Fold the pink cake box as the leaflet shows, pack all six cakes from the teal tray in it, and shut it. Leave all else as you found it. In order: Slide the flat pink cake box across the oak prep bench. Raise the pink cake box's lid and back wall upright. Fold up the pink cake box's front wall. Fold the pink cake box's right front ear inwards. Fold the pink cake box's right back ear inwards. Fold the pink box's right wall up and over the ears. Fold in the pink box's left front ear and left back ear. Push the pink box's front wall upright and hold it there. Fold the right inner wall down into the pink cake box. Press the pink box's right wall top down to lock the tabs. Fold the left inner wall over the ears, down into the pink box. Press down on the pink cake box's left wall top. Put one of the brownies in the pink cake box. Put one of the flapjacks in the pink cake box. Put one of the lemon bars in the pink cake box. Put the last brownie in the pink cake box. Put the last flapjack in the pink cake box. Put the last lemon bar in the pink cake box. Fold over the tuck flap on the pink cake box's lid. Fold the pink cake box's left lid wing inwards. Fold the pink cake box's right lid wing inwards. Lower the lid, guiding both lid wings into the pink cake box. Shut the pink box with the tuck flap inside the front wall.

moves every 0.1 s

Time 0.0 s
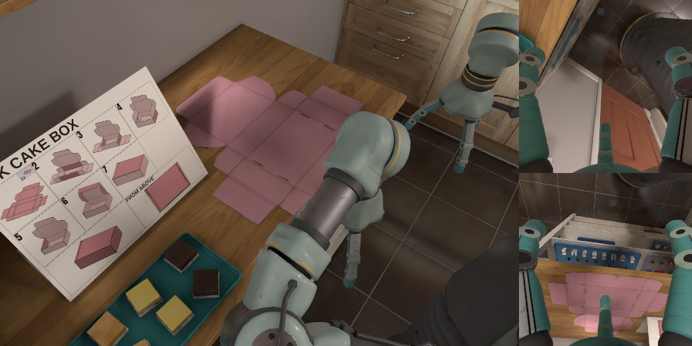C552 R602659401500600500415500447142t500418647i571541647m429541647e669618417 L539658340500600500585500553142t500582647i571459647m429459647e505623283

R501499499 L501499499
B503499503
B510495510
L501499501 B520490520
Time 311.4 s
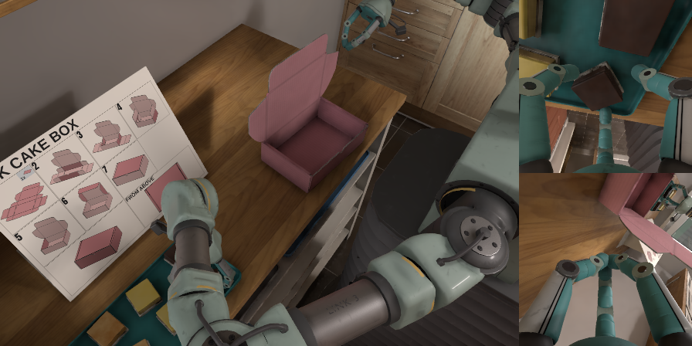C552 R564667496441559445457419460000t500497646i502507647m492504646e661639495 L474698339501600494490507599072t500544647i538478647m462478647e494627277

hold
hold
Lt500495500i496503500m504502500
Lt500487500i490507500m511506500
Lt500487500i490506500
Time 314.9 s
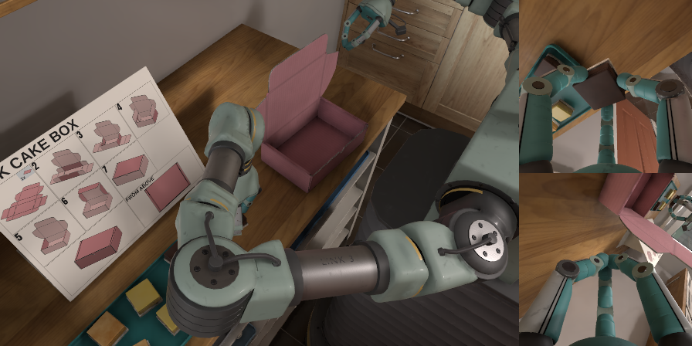C552 R564667496441559445457419460000t500497646i502507647m492504646e661639495 L489678364494600496578507562046t500524645i531486646m469485646e489612297

L512497516500524500500
L513497517500525500500
L512497517500524500500
L513497517500524501500
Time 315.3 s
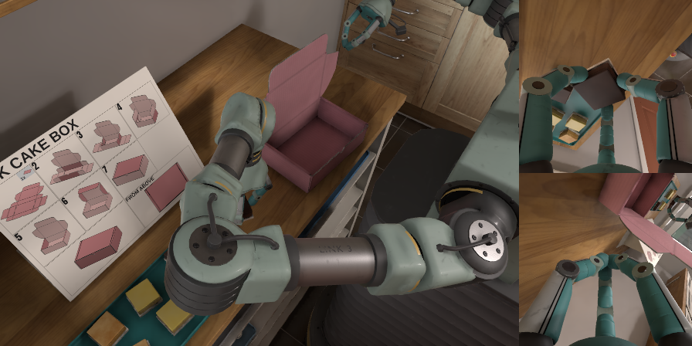C552 R564667496441559445457419460000t500497646i502507647m492504646e661639495 L493678370493600497592508539046t500524645i531486646m469485646e488610302

L513497517501524501500
L513497518501525501500
L513497518500524501500
L513497519500524501500
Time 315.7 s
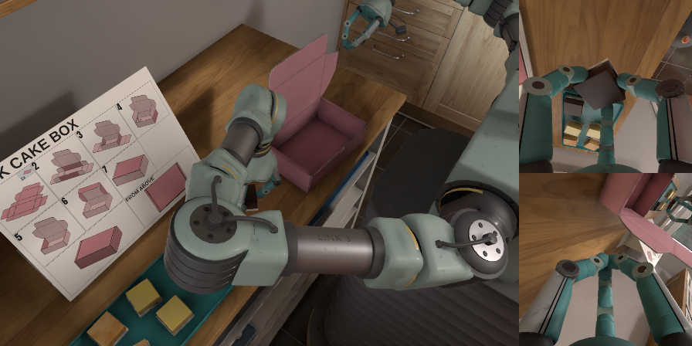C552 R564667496441559445457419460000t500497646i502507647m492504646e661639495 L497677376491600500599509513046t500524645i531486646m469485646e487608308

L513497520500524500500
L514498521500524500500
L514499522500524500500
L515498524500525501500
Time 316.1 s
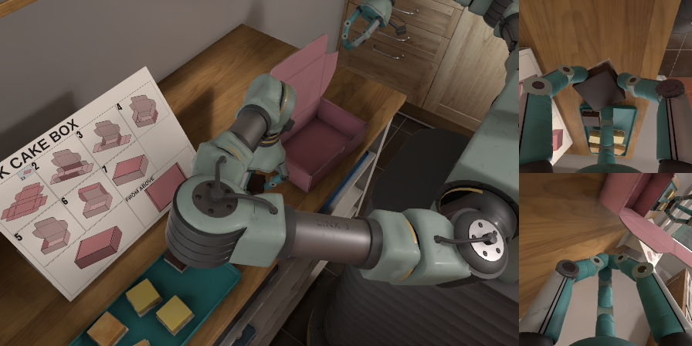C552 R564667496441559445457419460000t500497646i502507647m492504646e661639495 L501677384491600502598509483046t500524645i531486646m469485646e487607315

L517497525500524501500
L518497527501524501500
L520498528501523500500
L523499533501520500500
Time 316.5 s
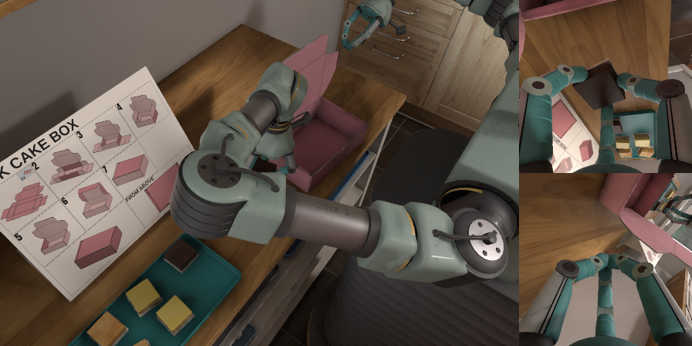C552 R564668496441558445457419460000t500497646i502507647m492504646e661639495 L507676393491599504590510458046t500524645i531486646m469485646e488605325

L527500538500516500500
L531501544500514500500m509502498
L535501548500513500500
L537500551501512500500
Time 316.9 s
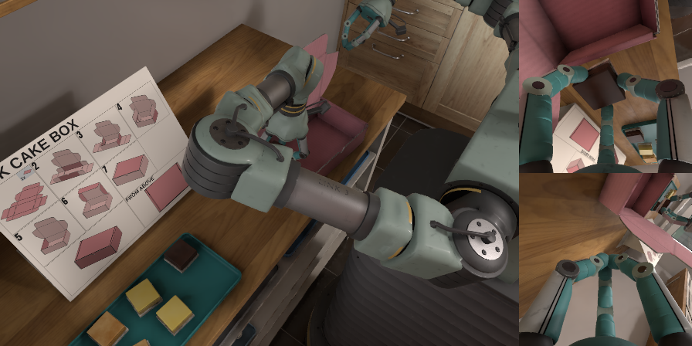C552 R564668496441559445457419460000t500497646i502507647m492504646e661639495 L516677406492600506581510443046t500524645i531486646m469485646e490604341

L538500551501511500500
L536501548501510500500
L535502545501508500500i491502498
L533503543
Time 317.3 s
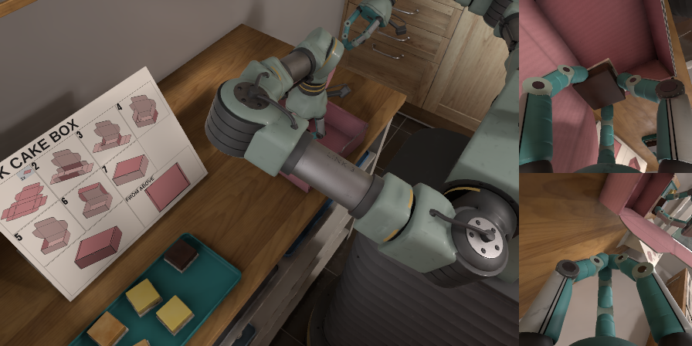C552 R564668496441558445457419460000t500497646i502507647m492504646e661639495 L526677421492599507575510434046t500524645i531486646m469485646e497605359

L533504542
L530506541
L527508538
L521511532
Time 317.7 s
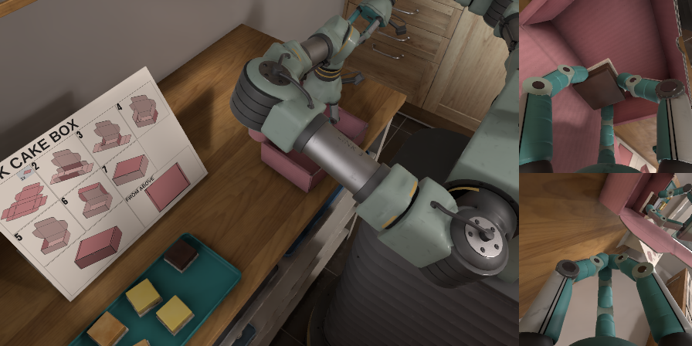C552 R564668496441558445457419460000t500497646i502507647m492504646e661639495 L537679437493599507573510432046t500524645i531486646m469485646e505607373

L515513524
L508515516
L504518510
L501522505
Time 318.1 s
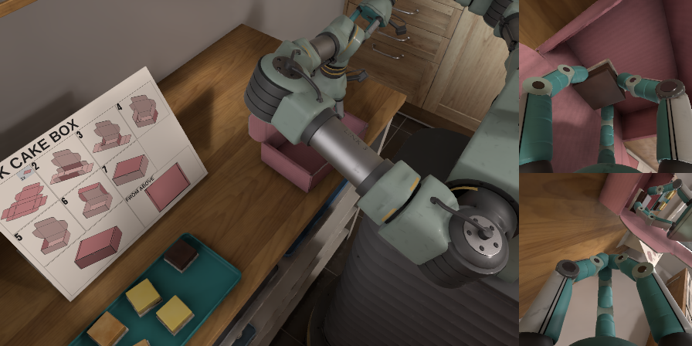C552 R564668496441558445457419460000t500497646i502507647m492504646e661639495 L540685444493599507573510432046t500524645i531486646m469485646e510611380

L499524503
L499518501
hold
L500503498
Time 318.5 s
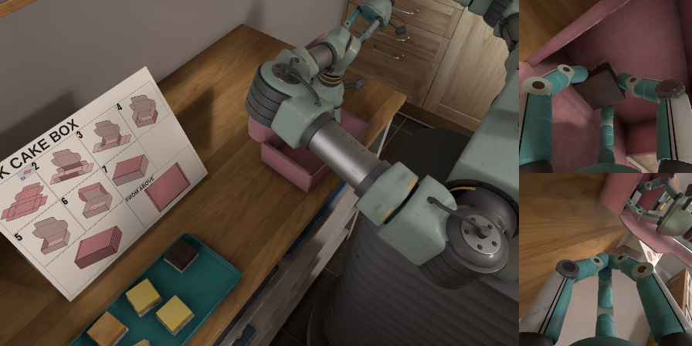C552 R564668496441558445457419460000t500497646i502507647m492504646e661639495 L540691445493599507573510432046t500524645i531486646m469485646e510615381

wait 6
L500498498
hold
hold
L497505499
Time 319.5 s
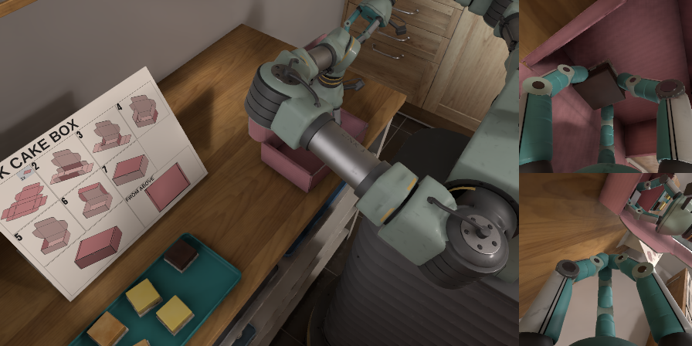C552 R564667496441558445457419460000t500497646i502507647m492504646e661639495 L540691445493599507573510432046t500524645i531486646m469485646e510615381

L495511500
L494515499
L495515498500501500500
L497513497
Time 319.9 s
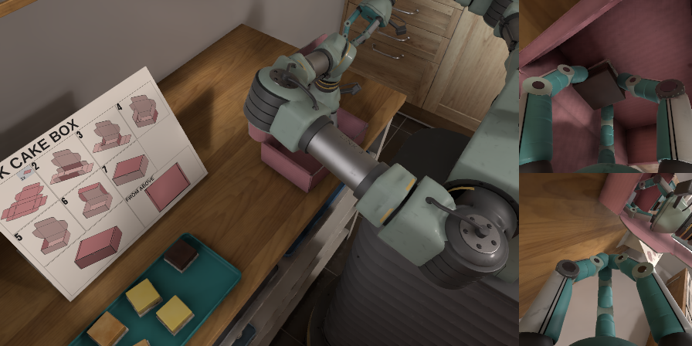C552 R564668496441558445457419460000t500497646i502507647m492504646e661639495 L538696445493599507573510432046t500524645i531486646m469485646e509618381

L499511497
hold
hold
hold
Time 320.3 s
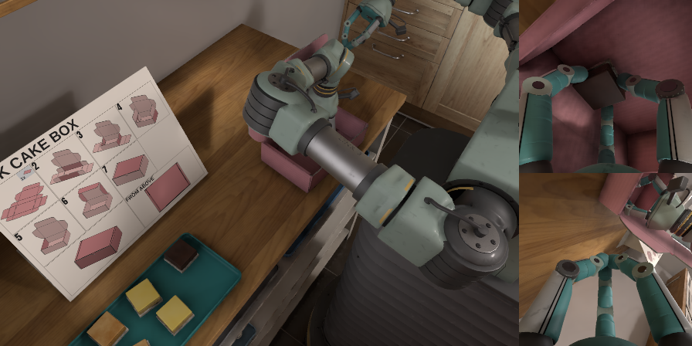C552 R564667496441558445457419460000t500497646i502507647m492504646e661639495 L538699445493599507572510432046t500524645i531486646m469485646e509620381

hold
Lt500501500i492501498m508502498
Lt500508501i497498499m503499499
Lt500515502i503495500m497495500
Lt500516501i505494500m495494500
Lt500511501i506494500m495494500
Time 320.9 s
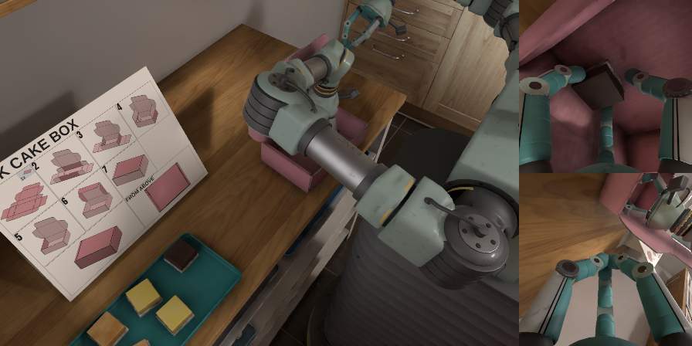C552 R564667496441558445457419460000t500497646i502507647m492504646e661639495 L538699445493599507572510432059t500537646i533482646m467482646e509620381

Li504496500
Li502498500m498499500
hold
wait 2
L500497497505500495500
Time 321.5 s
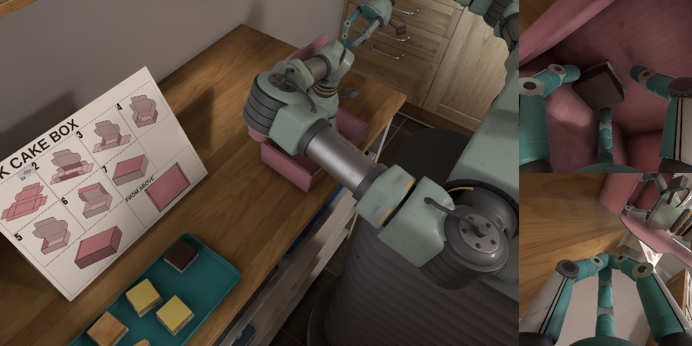C552 R564667496441558445457419460000t500497646i502507647m492504646e661639495 L538699445493599507572510432069t500542647i537479646m463479646e509620381

L501495495510500490500
L501494492514499486500
L501492491516500485500
L500493491517500484500
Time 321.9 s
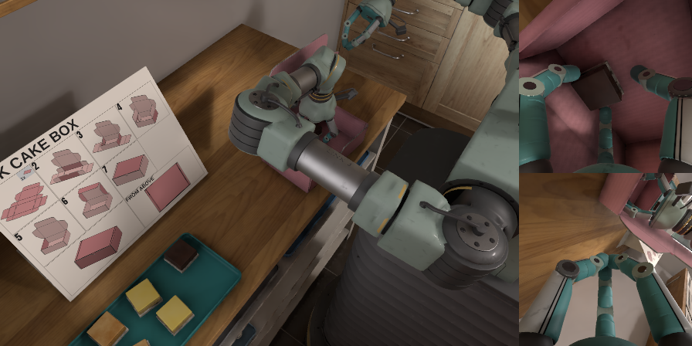C552 R564668496441558445457419460000t500497646i502507647m492504646e661639495 L538698444503598518574510433069t500542647i537479646m463479646e501624372

L500493491517500484500
L499493492517500483500
L499493492517500483500e478539456
L498493492517500483500
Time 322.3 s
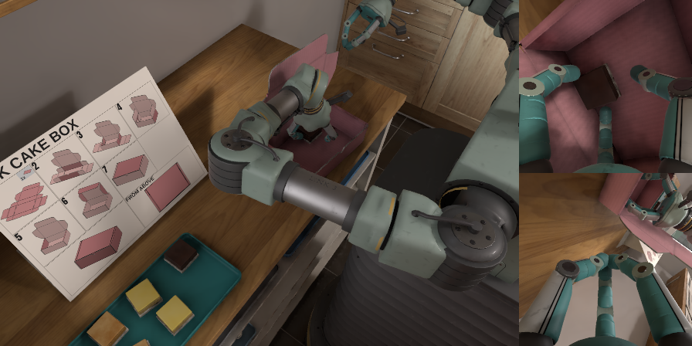C552 R564667496441558445457419460000t500497646i502507647m492504646e661639495 L539695442522590538575509435069t500542647i537479646m463479646e492634358

L497494492517500484500
L497495493515500486500
L498497495513500488500
L501498498509500492500
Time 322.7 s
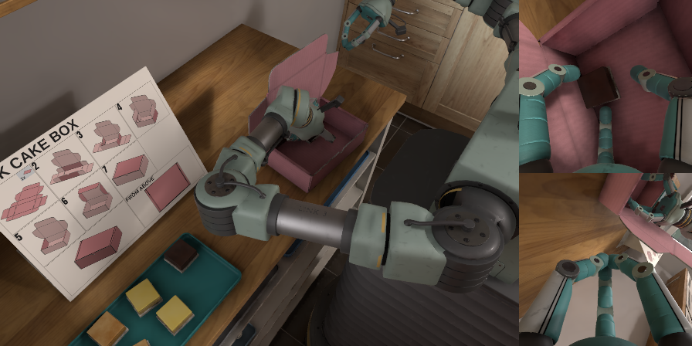C552 R564667496441558445457419460000t500497646i502507647m492504646e661639495 L538694441536578552577508436069t500542647i537479646m463479646e488645346

L503498501
L506498504
L508499506
L510499508
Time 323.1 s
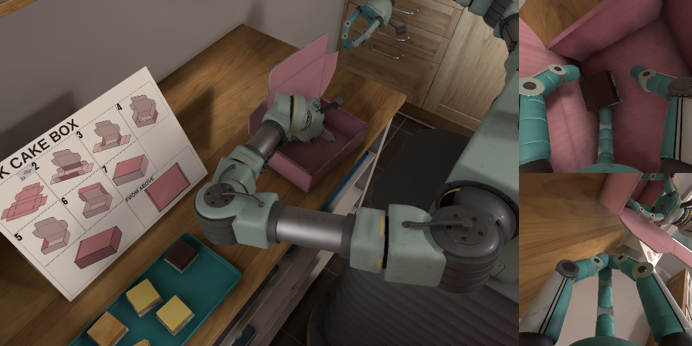C552 R564667496441558445457419460000t500497646i502507647m492504646e661639495 L540693442538574556577508437069t500542647i537479646m463479646e488648345

L512499509
L513499510
L513498510
L510498508
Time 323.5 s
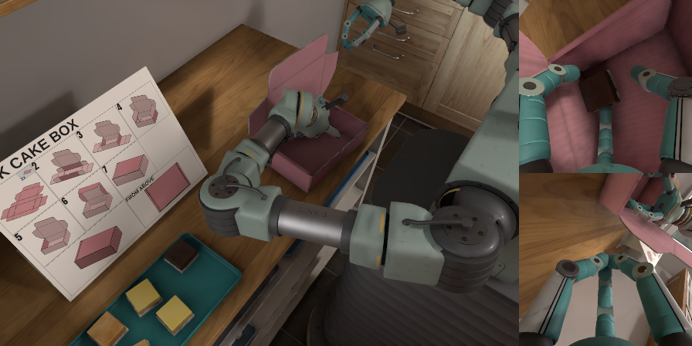C552 R564668496441558445457419460000t500497646i502507647m492504646e661639495 L543693445538574555577508437069t500542647i537479646m463479646e490649350

hold
hold
hold
hold
L497495493t500502500i501499500m499499500
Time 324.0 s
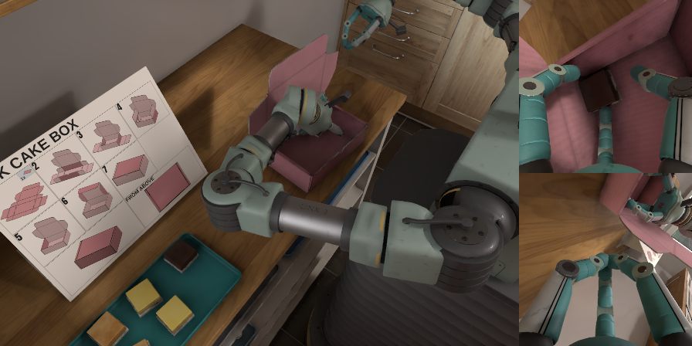C552 R564667496441558445457419460000t500497646i502507647m492504646e661639495 L545693447538574556577508437069t500542647i537479646m463479646e491649351

L494491488499500501500
L491485483495500504500
L490479480490501508500
L488474477486501511500
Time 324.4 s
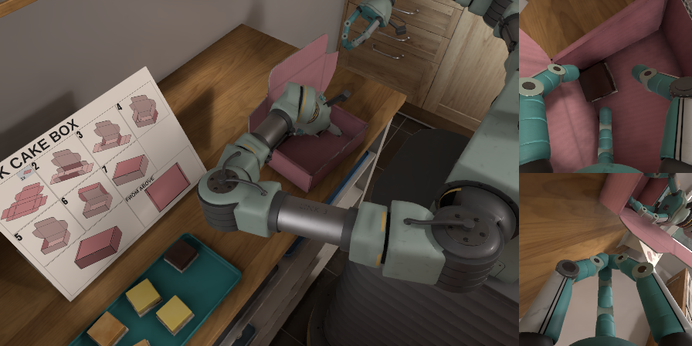C552 R564667496441558445457419460000t500497646i502507647m492504646e661639495 L542690443536577552577508436071t500544647i537478646m462478646e489643349

L487471474483501513500
L485473470481500514500
L481475466481498515500
L475477462481497515500
